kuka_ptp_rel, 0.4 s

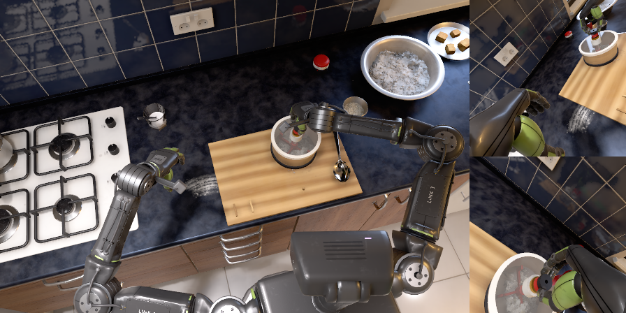R joints 114 36 -108 99 74 -68 69, 558 -131 163, -1 0 -100, 100 -2 -1, 20, tips 15 28 124, 24 63 125, 6 63 125, -10 43 56, -22 42 51. L joints 93 70 -64 108 96 -78 10, 461 283 239, 0 -5 -100, -86 51 -3, 73, tips 15 -2 125, 21 -90 125, 4 -91 125, -13 -91 121, -28 -90 109. Torso joints 384. Base. Camera -39 186 1263, 44 -7 -89, -25 -97 -4

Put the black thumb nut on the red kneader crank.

R: PTP_REL {A1 -0.25, A2 -15.58, A3 -2.31, A4 -13.74, A5 6.26, A6 -25.76, A7 39.97}
R: GRIP(5.4)
L: PTP_REL {A1 -0.07, A2 0.00, A3 -0.05, A4 0.11, A5 -0.09, A6 0.10, A7 0.08}
L: GRIP(72.8)
SET_torso({t1 0.8})
